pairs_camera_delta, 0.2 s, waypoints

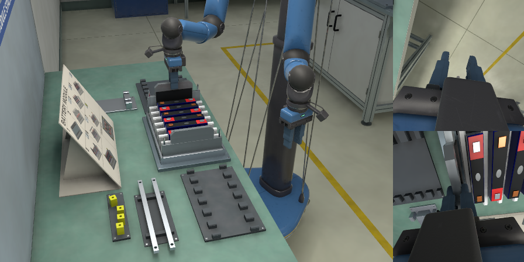R -87 -177 1702, 0 85 53, 25 51 -82, 12. L 306 33 1415, 0 85 53, 84 -29 47, 33. Base. Camera 895, 0 -85 -53

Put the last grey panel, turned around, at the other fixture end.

R: position x=+1 y=+7 z=+1 rotation rx=-0.1 ry=-0.3 rz=+0.5 grip=-12 | L: position x=+1 y=-1 z=+0 | base forward=+0 left=+0 turn_left=+0.0
